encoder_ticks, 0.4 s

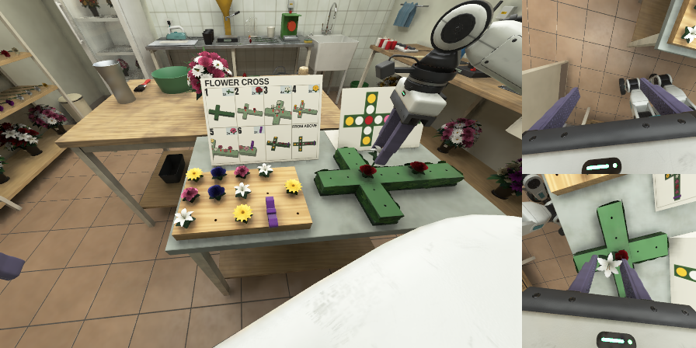R joints 92 93 -72 110 98 -109 -28, 327 -478 132, 0 1 -100, 73 -68 -1, 48. L joints 109 69 -82 119 -71 109 -126, 352 308 175, 0 0 -100, 0 -100 0, 128. Torso joints 357. Base. Head -26 46. Camera 142 -35 430, 62 -30 -73, -44 -90 0
3097,3104,1228,3301,3161,810,1727,48,3293,2837,1112,3404,1245,3286,610,128,357,0,0,2048,1753,2577

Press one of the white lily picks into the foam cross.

3074,3135,1236,3156,3101,811,1541,39,3297,2834,1115,3400,1249,3291,611,128,353,0,0,2048,1754,2577
